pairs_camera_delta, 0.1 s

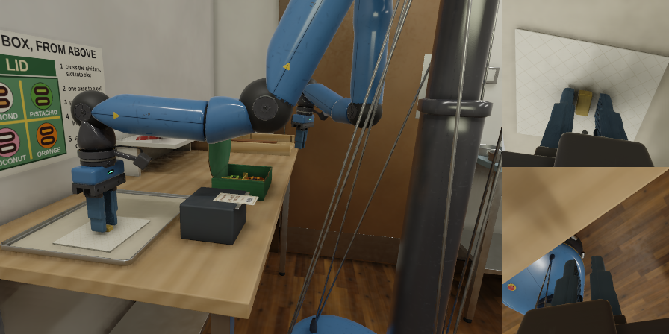R 195 -87 1268, -10 95 29, 58 -18 79, 14. L -298 112 647, -2 97 24, 22 -23 95, 24. Base. Camera 1100, 3 -97 -24

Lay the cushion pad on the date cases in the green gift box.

R: position x=+0 y=+0 z=+0 | L: position x=-1 y=+4 z=+0 | base forward=+0 left=+0 turn_left=+0.0
